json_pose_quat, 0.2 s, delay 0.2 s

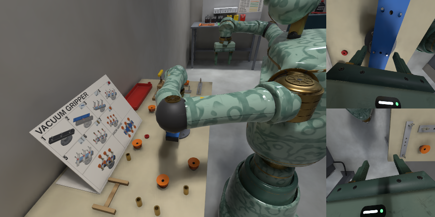R 363 -360 183, 0 0 -100, 91 42 0, 70. L 452 146 81, 0 -2 -100, -98 -21 0, 74. Base. Camera 187 734 566, 41 -72 -55, -89 -46 -7
{"right": {"position": [0.363, -0.360, 0.183], "rotation": [0.001, 0.538, 0.843, 0.000], "gripper": 0.070}, "left": {"position": [0.452, 0.146, 0.081], "rotation": [0.007, 0.778, -0.629, 0.006], "gripper": 0.074}, "base": [0.000, 0.000, 0.000]}

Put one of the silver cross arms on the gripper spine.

{"right": {"position": [0.365, -0.360, 0.181], "gripper": 0.048}, "left": {"position": [0.452, 0.146, 0.083]}}
